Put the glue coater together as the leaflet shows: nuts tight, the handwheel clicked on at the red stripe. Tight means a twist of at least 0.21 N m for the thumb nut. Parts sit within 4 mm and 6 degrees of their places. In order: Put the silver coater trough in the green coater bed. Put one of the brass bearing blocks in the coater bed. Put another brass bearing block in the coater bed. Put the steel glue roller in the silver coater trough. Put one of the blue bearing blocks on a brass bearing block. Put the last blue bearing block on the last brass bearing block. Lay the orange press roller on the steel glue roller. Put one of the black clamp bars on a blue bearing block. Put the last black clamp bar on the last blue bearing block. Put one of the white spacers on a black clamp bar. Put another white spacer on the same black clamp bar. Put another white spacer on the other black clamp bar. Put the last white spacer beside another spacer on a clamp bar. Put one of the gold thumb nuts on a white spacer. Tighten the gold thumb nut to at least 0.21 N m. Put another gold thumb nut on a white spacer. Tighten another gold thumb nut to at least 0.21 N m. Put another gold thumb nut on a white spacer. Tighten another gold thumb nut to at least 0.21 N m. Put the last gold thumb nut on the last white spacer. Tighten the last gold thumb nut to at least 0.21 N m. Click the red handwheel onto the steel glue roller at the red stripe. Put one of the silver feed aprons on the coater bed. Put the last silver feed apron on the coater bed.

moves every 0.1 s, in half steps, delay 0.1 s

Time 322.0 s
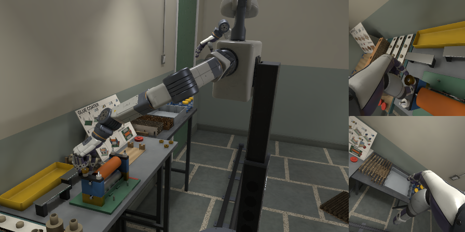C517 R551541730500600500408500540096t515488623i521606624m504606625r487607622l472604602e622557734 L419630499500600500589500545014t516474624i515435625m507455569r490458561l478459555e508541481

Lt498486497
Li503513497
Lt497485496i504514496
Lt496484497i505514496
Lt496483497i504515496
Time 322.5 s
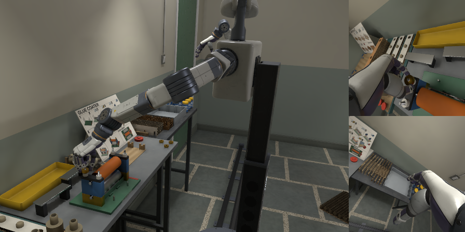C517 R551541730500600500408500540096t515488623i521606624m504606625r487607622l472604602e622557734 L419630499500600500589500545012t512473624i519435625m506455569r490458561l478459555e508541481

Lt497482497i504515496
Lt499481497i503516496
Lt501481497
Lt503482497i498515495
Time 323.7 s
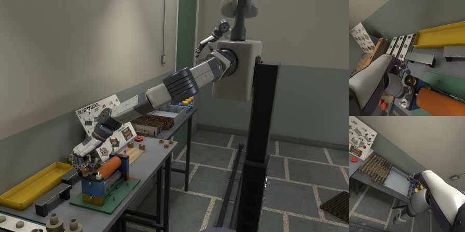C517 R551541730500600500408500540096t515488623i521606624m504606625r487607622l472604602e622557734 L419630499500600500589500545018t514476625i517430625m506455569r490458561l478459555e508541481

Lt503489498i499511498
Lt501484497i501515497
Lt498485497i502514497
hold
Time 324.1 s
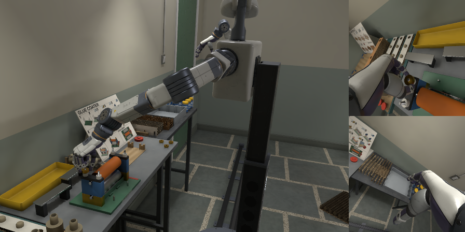C517 R551541730500600500408500540096t515488623i521606624m504606625r487607622l472604602e622557734 L420630499500600500589500545013t515473624i515435625m507455569r490458561l478459555e508541481

Lt497485496i503514496
Lt497485496i505514496
Lt496483496i505515496
Lt496482497i505515496
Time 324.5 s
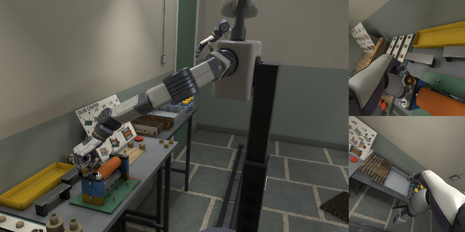C517 R551541730500600500408500540096t515488623i521606624m504606625r487607622l472604602e622557734 L420630499500600500589500545012t511473624i520435625m506455569r490458561l478459555e508541481

Lt498481497i503516496
Lt500481497i502516496
Lt502481497i499516496
Lt496496500i503502500
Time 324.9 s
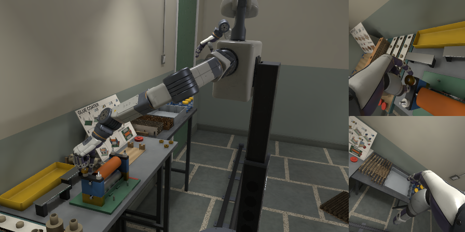C517 R551541730500600500408500540096t515488623i521606624m504606625r487607622l472604602e622557734 L420630499500600500589500545005t503468625i529440625m506455569r490458561l478459555e508541481

Lt495499500i503499500
Lt496501499i504497499
Lt501504499i500495499
Lt508508500i492492500
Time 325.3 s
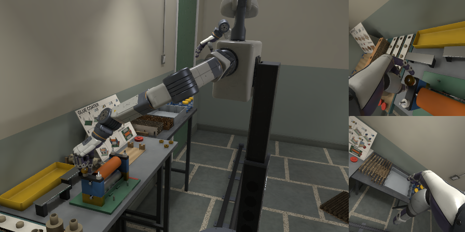C517 R551541730500600500408500540096t515488623i521606624m504606625r487607622l472604602e622557734 L419630499500600500589500545007t498469624i532438625m506455569r490458561l478459555e508541481

Lt515509500i485492500
Lt516506500i485495500
Lt511499500i491501500
Lt505491499i497509499
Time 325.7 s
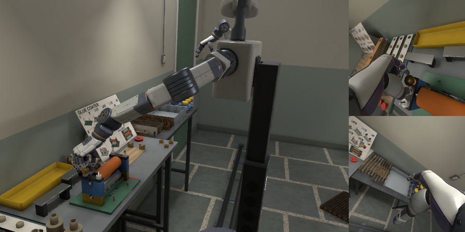C517 R551541730500600500408500540096t515488623i521606624m504606625r487607622l472604602e622557734 L419630499500600500589500545018t516476624i515431625m506455569r490458561l478459555e508541481

Lt502485497i501515497
Lt498485497i502515497
hold
Lt497486496i503514496
Lt497485496i504514496
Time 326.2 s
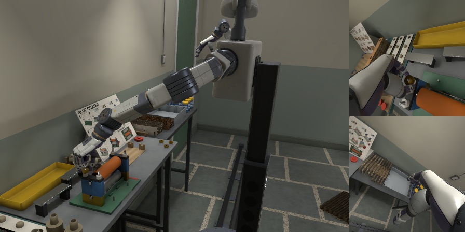C517 R551541730500600500408500540096t515488623i521606624m504606625r487607622l472604602e622557734 L419630499500600500589500545013t515473625i515435625m507455569r490458561l478459555e508541481

Lt496484496i505514495
Lt496483497i505515496
Lt496482497i504515496
Lt497481497i502516496
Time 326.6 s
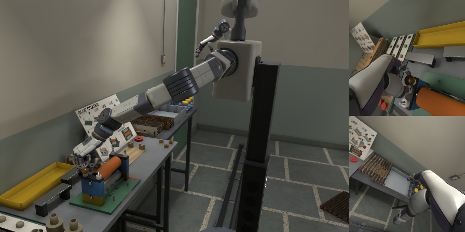C517 R551541730500600500408500540096t515488623i521606624m504606625r487607622l472604602e622557734 L420630499500600500589500545011t509472625i524437626m506455569r490458561l478459555e508541481

Lt499481497i500516496
Lt494494499i504503499
Lt493497499i504501499
Lt494499499i505498499
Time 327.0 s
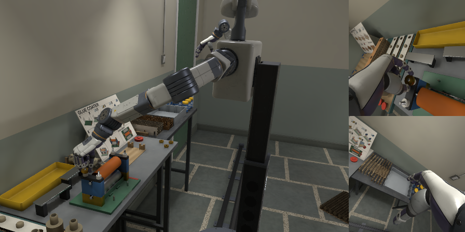C517 R551541730500600500408500540096t515488623i521606624m504606625r487607622l472604602e622557734 L419630499500600500589500545006t501468625i530440625m506455569r490458561l478459555e508541481

Lt498502500i502497500
Lt505506500i496493500
Lt513508500i488492500
Lt517507500i484494500
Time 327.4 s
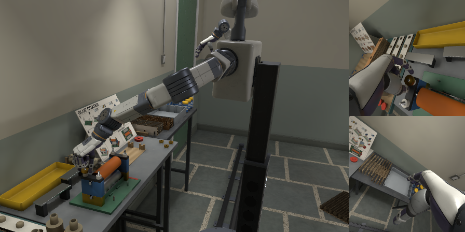C517 R551541730500600500408500540096t515488623i521606624m504606625r487607622l472604602e622557734 L419630499500600500589500545014t504473625i527433625m506455569r490458561l478459555e508541481

Lt513502499i488498500
Lt507495498i494506499
Lt502488498i500513498
Lt501485497i502515497
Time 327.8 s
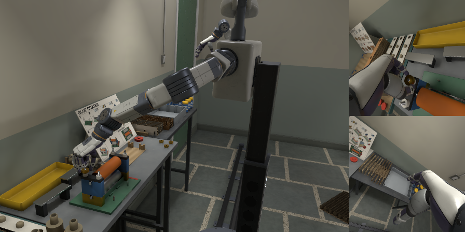C517 R551541730500600500408500540096t515488623i521606624m504606625r487607622l472604602e622557734 L419630499500600500589500545014t517474624i515435625m507455569r490458561l478459555e508541481

Lt497486497i502513497
Li503513497
Lt496486497i503513496
Lt496485497i505514496
Lt495483497i505514496
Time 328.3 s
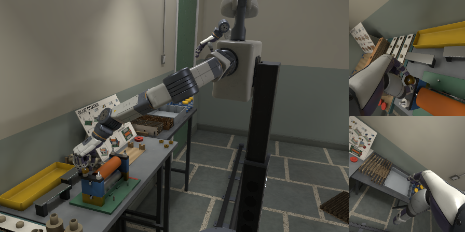C517 R551541730500600500408500540096t515488623i521606624m504606625r487607622l472604602e622557734 L419630499500600500589500545013t515473624i517435625m507455569r490458561l478459555e508541481

Lt495482497i505515496
Lt495481497i503516496
Li501517495
Lt497481496
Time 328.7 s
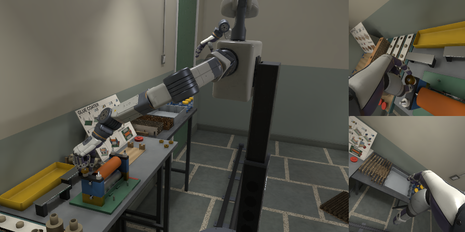C517 R551541730500600500408500540096t515488623i521606624m504606625r487607622l472604602e622557734 L420630499500600500589500545010t510472626i526438626m506455569r490458561l478459555e508541481

Lt491495499i503501500
Lt490498498i505497500
Lt492499498i505495500
Lt500502499i499493500
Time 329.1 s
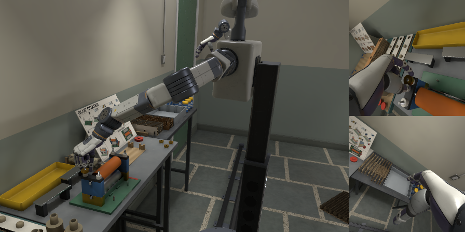C517 R551541731500600500408500540096t515488623i521606624m504606625r487607622l472604602e622557734 L420630500500600500589500545006t499469625i531440625m506455569r490458561l478459555e508541481

Lt510507500i491492500
Lt516508500i485493500
Lt516505500i486496500
Lt510498499i492502500
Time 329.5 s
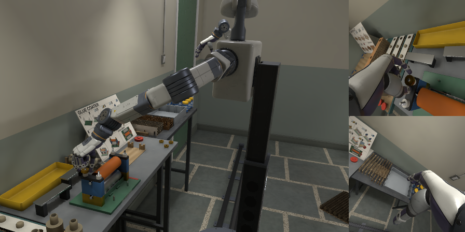C517 R551541730500600500408500540096t515488623i521606624m504606625r487607622l472604602e622557734 L419630499500600500589500545017t511476624i520431625m506455569r490458561l478459555e508541481

Lt504490498i498510499
Lt500485497i501515497
Lt497485497i502514497
hold
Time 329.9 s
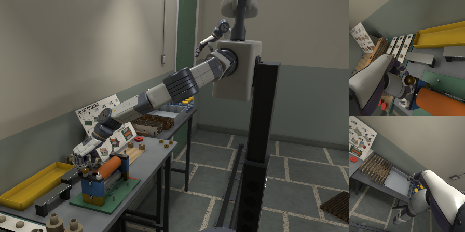C517 R551541730500600500408500540096t515488623i521606624m504606625r487607622l472604602e622557734 L419630499500600500589500545013t516473624i515435625m507455569r490458561l478459555e508541481

Lt497486497i503513496
Lt496485497i504514496
Lt495484497i505514496
Lt495483497i505515496
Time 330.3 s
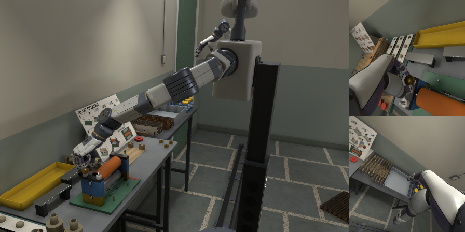C517 R551541730500600500408500540096t515488623i521606624m504606625r487607622l472604602e622557734 L420630499500600500589500545012t514473625i519436625m506455569r490458561l478459555e508541481

Lt495482497i504515496
Lt495481496i502516495
Li500516495
Lt490494498i503503499
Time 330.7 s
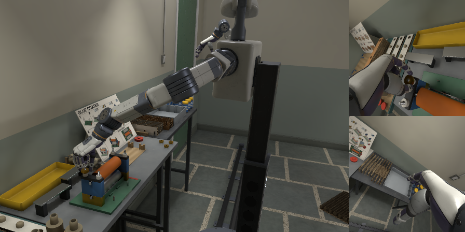C517 R551541731500600500408500540096t515488623i521606624m504606625r487607622l472604602e622557734 L420630500500600500589500545007t508470626i527441625m506455569r490458561l478459555e508541481

Lt490497499i505498501
Lt490498499i505496501
L499500493t497500499i501495500
Lt506506500i494493500
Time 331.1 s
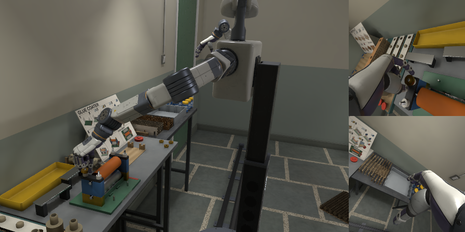C517 R551541730500600500408500540096t515488623i521606624m504606625r487607622l472604602e622557734 L419630499500600500589500545007t498469625i532438625m506455569r490458561l478459555e508541481

L500498503t514508500i487492500
Lt517507500i485494500
Lt512501499i489499499
Lt506493498i496507499
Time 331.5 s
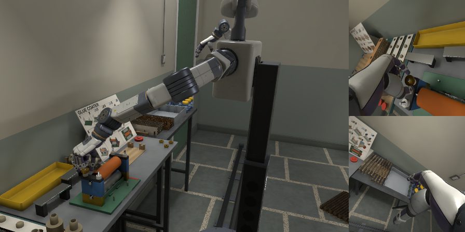C517 R551541731500600500408500540096t515488623i521606624m504606625r487607622l472604602e622557734 L419630499500600500589500545018t516476625i516431625m506455569r490458561l478459555e508541481

Lt502486497i501514498
Lt501484497i502515497
Lt498486497
Lt497486497i503513496
Lt497485496
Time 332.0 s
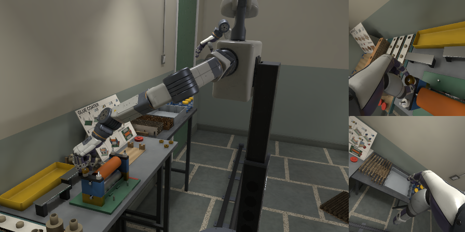C517 R551541730500600500408500540096t515488623i521606624m504606625r487607622l472604602e622557734 L419630499500600500589500545013t515473624i515435625m507455569r490458561l478459555e508541481

Lt496484497i504514496
Lt495483497i505514496
Lt495482497i505515496
Lt495481497i503516496
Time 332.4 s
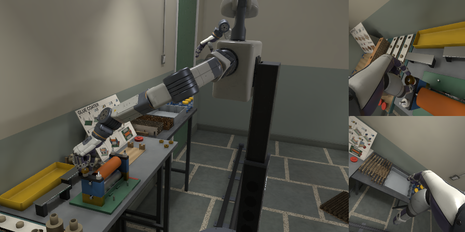C517 R551541730500600500408500540096t515488623i521606624m504606625r487607622l472604602e622557734 L419630499500600500589500545011t512472625i523436625m506455569r490458561l478459555e508541481

Li501516496
Lt497481496i499516495
Lt490496498i504499500
Lt489498498i506495500
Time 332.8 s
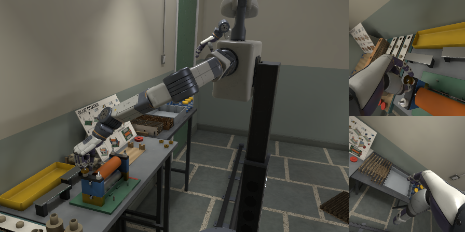C517 R551541731500600500408500540096t515488623i521606624m504606625r487607622l472604602e622557734 L420629500500600500589500545006t507470626i529444624m506455569r490458561l478459555e508541481

L499502490t491499498i503494500
Lt501503499i497493500
Lt511507500i489492501
Lt516507500i484493500
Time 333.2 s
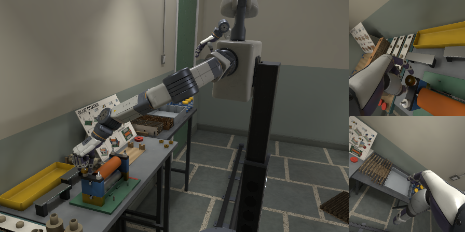C517 R551541730500600500408500540096t515488623i521606624m504606625r487607622l472604602e622557734 L419630499500600500589500545012t503472624i527434625m506455569r490458561l478459555e508541481

Lt514503500i487497500
Lt509497499i494504499
Lt504489498i500511498
Lt501485497i502515497
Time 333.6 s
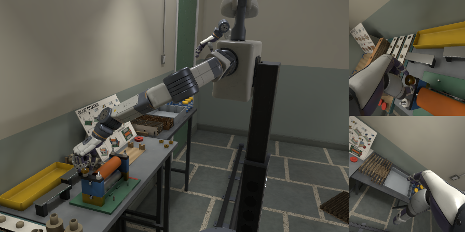C517 R551541730500600500408500540096t515488623i521606624m504606625r487607622l472604602e622557734 L419630499500600500589500545014t517474624i515434625m507455569r490458561l478459555e508541481

Lt498486497i502514497
Lt497486497
Lt497485497i503513497
Lt496485497i504514496
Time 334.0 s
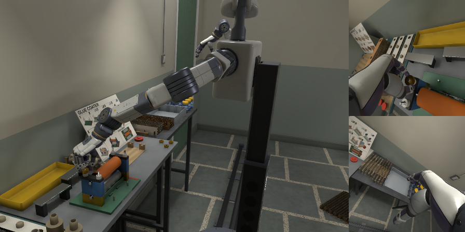C517 R551541731500600500408500540096t515488623i521606624m504606625r487607622l472604602e622557734 L419630499500600500589500545013t515473624i516435625m507455569r490458561l478459555e508541481

Lt496484497i505514496
Lt495483497i505515496
Lt495482497i503516496
Lt496481497i502516496
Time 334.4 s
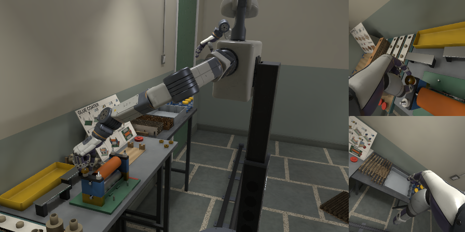C517 R551541730500600500408500540096t515488623i521606624m504606625r487607622l472604602e622557734 L420629499500600500589500545011t511472626i525437626m506455569r490458561l478459555e508541481

Li500516495
Lt490494498i503503499
Lt490497498i505497500
L497502491t490499498i504496500
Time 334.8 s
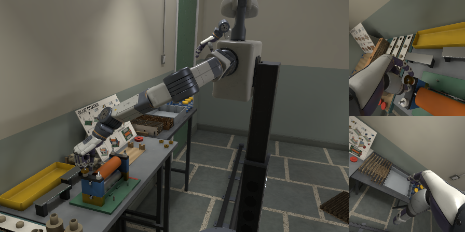C517 R551541731500600500408500540096t515488623i521606624m504606625r487607622l472604602e622557734 L420629500500600500589500545007t502470625i530441625m506455569r490458561l478459555e508541481

Lt498502499i500494500
Lt508506500i492492500
L501498501t515508500i486492500
Lt516506500i485495500
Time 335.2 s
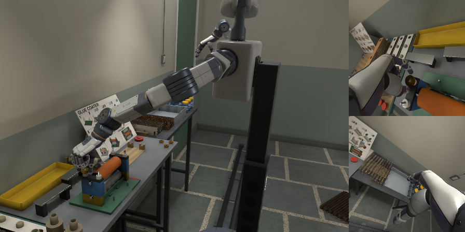C517 R551541730500600500408500540096t515488623i521606624m504606625r487607622l472604602e622557734 L419630499500600500589500545016t506474625i524432625m506455569r490458561l478459555e508541481

Lt511499499i491501500
Lt505491498i497509499
Lt501485497i501515497
Lt498485497i502515497
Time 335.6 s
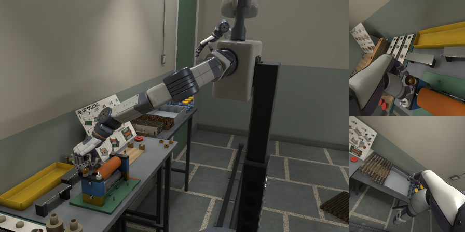C517 R551541730500600500408500540096t515488623i521606624m504606625r487607622l472604602e622557734 L420629499500600500589500545014t517474624i515435625m507455569r490458561l478459555e508541481

hold
Lt497486497i503513496
Lt497485497i504514496
Lt496484497i505514496
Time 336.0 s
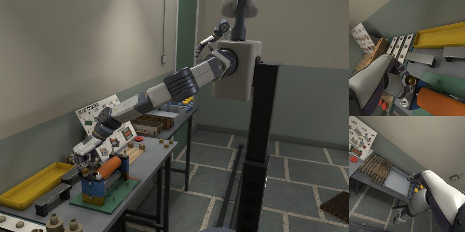C517 R551541730500600500408500540096t515488623i521606624m504606625r487607622l472604602e622557734 L420629499500600500589500545013t515473624i517435625m507455569r490458561l478459555e508541481

Lt495483497i505515496
Lt495482497i504515496
Lt495481497i502516496
Li500516495
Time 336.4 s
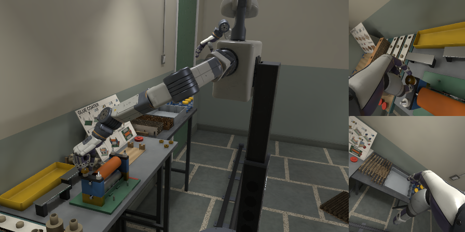C517 R551541730500600500408500540096t515488623i521606624m504606625r487607622l472604602e622557734 L420629499500600500589500545011t511472626i526437626m506455569r490458561l478459555e508541481

Lt490493498i504505499
Lt491496498i504499500
Lt490498498i505497500
Lt496500499i502496500
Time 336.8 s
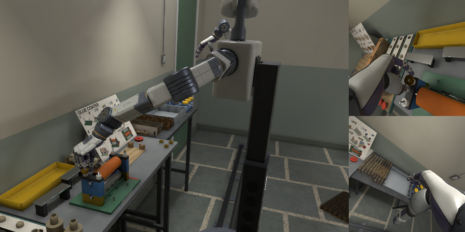C517 R551541731500600500408500540096t515488623i521606624m504606625r487607622l472604602e622557734 L420629499500600500589500545006t500469624i531440625m506455569r490458561l478459555e508541481

Lt504505500i495493500
Lt513508500i488492500
Lt517507500i484493500
Lt513502500i488498500
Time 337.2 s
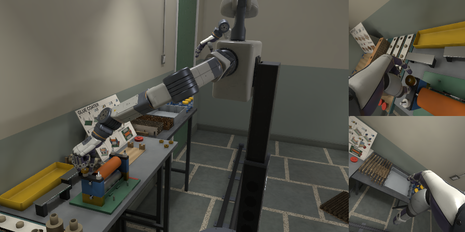C517 R551541730500600500408500540096t515488623i521606624m504606625r487607622l472604602e622557734 L419629499500600500589500545017t510475624i521431625m506455569r490458561l478459555e508541481

Lt507495499i495505499
Lt502488498i500513498
Lt501484497i502516497
Lt498486497
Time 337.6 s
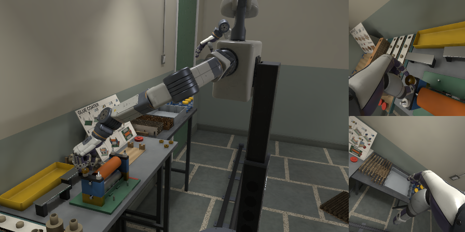C517 R551541730500600500408500540096t515488623i521606624m504606625r487607622l472604602e622557734 L420629499500600500589500545013t516473625i515435625m507455569r490458561l478459555e508541481

Lt497486496i502513496
Lt497485496i504514496
Lt497484496
Lt496483497i505514496
Lt495482497i504515496
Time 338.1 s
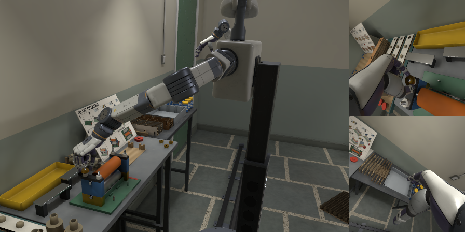C517 R551541730500600500408500540096t515488623i521606624m504606625r487607622l472604602e622557734 L420629499500600500589500545012t514473625i519435625m506455569r490458561l478459555e508541481

Lt495482497i504516496
Lt495481496i501516495
Lt496481496i499516495
Lt498486498i498510497
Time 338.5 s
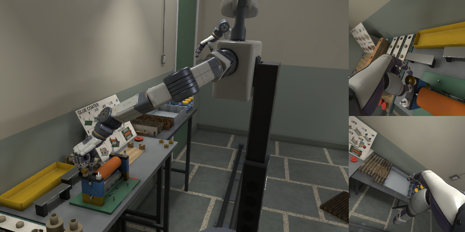C517 R551541731500600500408500540096t515488623i521606624m504606625r487607622l472604602e622557734 L420629500500600500589500545007t509471626i527441625m506455569r490458561l478459555e508541481

Lt494493498i502502499
Lt490498498i505497500
Lt491499498i504495500
Lt499503499i498493501
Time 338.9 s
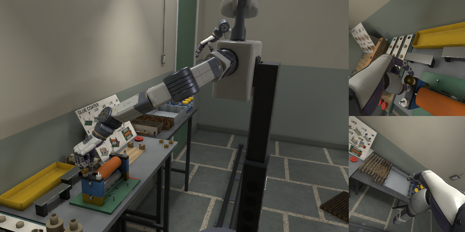C517 R551541730500600500408500540096t515488623i521606624m504606625r487607622l472604602e622557734 L420629499500600500589500545007t501470625i531441625m506455569r490458561l478459555e508541481

Lt509507500i491492501
Lt514507500i486493500
Lt499500500i501500500
Lt500499500i499500500m500501502r500501501
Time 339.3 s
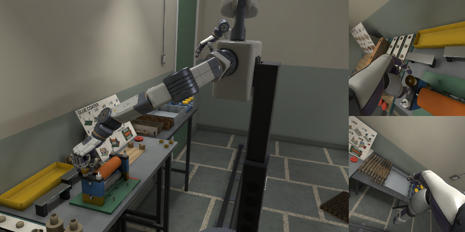C517 R551541730500600500408500540096t515488623i521606624m504606625r487607622l472604602e622557734 L419629499500600500589500545017t510475625i521431625m506455569r490458561l478459555e508541481

Lt506501500i495498500m500501505r500500502l500500502
hold
Lt507504500i495496500m500500503r500500502
Li497498500l500500501
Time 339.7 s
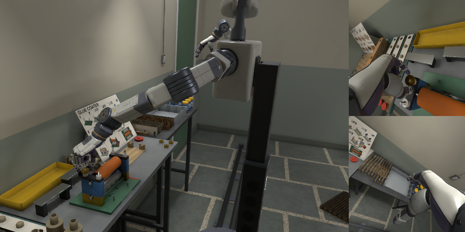C517 R551541730500600500408500540096t515488623i521606624m504606625r487607622l472604602e622557734 L419630499500600500589500545018t514476625i517430625m506456573r490458563l478459557e508541481

hold
L500502500r500502502l501502502
Lt500501500
L500504500
